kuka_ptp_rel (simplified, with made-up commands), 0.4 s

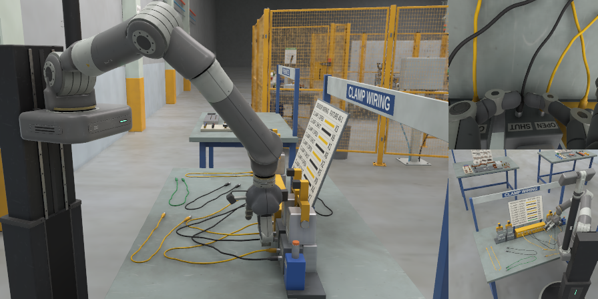R joints 21 69 36 92 -55 41 -92, 620 101 901, -4 16 -99, -43 89 16, 4, tips 0 -16 158, 30 116 164, 0 12 159, -30 113 167. Torso joints 970. Base. Camera 933 -948 1409, -37 90 -22, 92 38 0

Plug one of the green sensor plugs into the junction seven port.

PTP_REL {A1 -0.58, A2 -5.50, A3 0.16, A4 7.97, A5 0.45, A6 -3.11, A7 5.75}
GRIP(12.0)
SET_index({index_x 0.0, index_y 5.9, index_z -4.9})
SET_ring({ring_x 0.0, ring_y 4.5, ring_z -3.8})
